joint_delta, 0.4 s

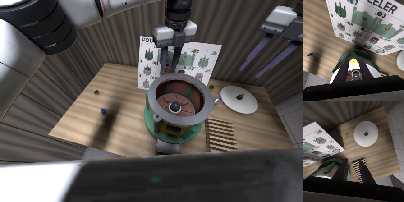R joints 99 68 -75 98 -83 113 -101, 427 -389 277, 0 0 -100, -73 -68 0, 44. L joints 105 -11 -94 53 106 -94 78, 493 -93 235, 0 0 -100, 26 -96 0, 38. Torso joints 327. Base. Head -3 56. Camera 141 -4 524, 56 -3 -83, -5 -100 0

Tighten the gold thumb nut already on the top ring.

L500500500500500500500462 E500500
